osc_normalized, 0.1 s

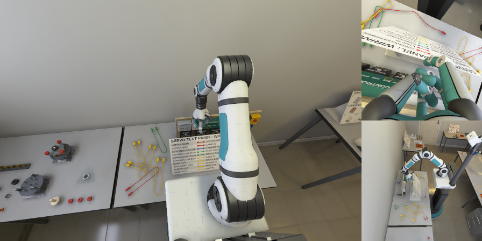R 494 -27 1102, -46 1 -89, 53 81 -27, 24, tips 0 32 89, 19 -6 146, -1 -8 126, -12 16 147, 16 5 106. Base. Camera 16 176 1876, 59 -9 -80, -14 -99 0

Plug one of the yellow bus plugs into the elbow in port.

[-0.034, 0.000, -0.062, -0.006, 0.009, -0.006, 0.63, 0.000, 0.000, 0.000, 0.000, 0.000, 0.000, 0.000, 0.000, 0.000, 0.000, 0.000, 0.000, 0.000, 0.000, 0.000, 0.000, 0.000, 0.000]
